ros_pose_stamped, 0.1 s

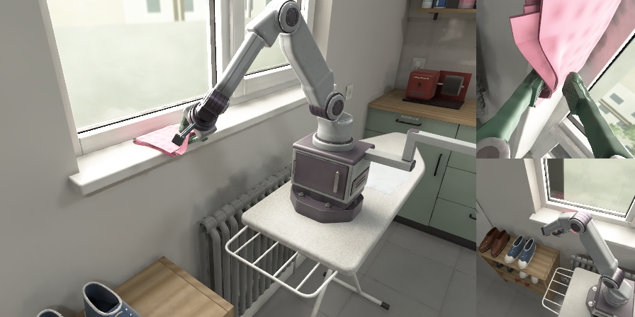R 346 -272 1166, -25 -76 -60, 4 -63 77, 19. Camera 898 375 1490, -69 -58 -43, -64 76 0
pose: {position: {x: 0.3463, y: -0.2723, z: 1.1663}, orientation: {x: 0.895, y: -0.034, z: -0.123, w: 0.428}}
gripper: {position: 0.0192}

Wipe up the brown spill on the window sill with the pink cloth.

pose: {position: {x: 0.3162, y: -0.2759, z: 1.1634}, orientation: {x: 0.918, y: -0.056, z: -0.143, w: 0.364}}
gripper: {position: 0.0004}
